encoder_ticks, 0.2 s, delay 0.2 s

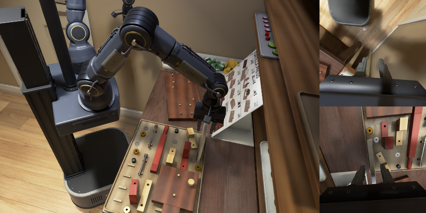R joints 30 27 -5 89 -18 53 -77, 423 -484 903, 0 0 -100, -79 61 -1, 40. L joints 0 11 -12 119 -23 48 3, 361 298 936, 0 -1 -100, 0 100 -1, 30. Torso joints 505. Base. Camera 1 -945 1601, 30 65 -70, 92 -39 3
2393,2354,1996,3066,1841,2652,1171,40,2048,2178,1912,3399,1787,2597,2087,30,505,0,0,2048

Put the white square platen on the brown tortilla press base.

2393,2353,1997,3066,1841,2655,1169,0,2048,2178,1912,3399,1787,2597,2087,30,505,0,0,2048
